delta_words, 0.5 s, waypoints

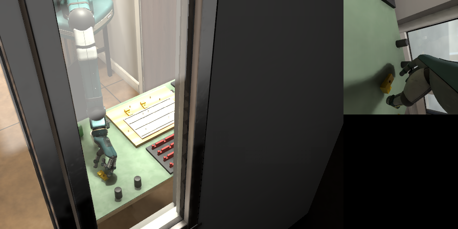R -267 1234 1068, -34 85 -40, 77 0 -64, 40, tips 15 9 125, 15 84 126, 6 44 74. Base. Camera 1257, 1 66 75, 100 -1 0

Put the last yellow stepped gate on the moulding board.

R right 3 down 25 near 2 tipaway 1 cw 1 tipright 1 open 1t500500500i500500500m500500500 B500500500
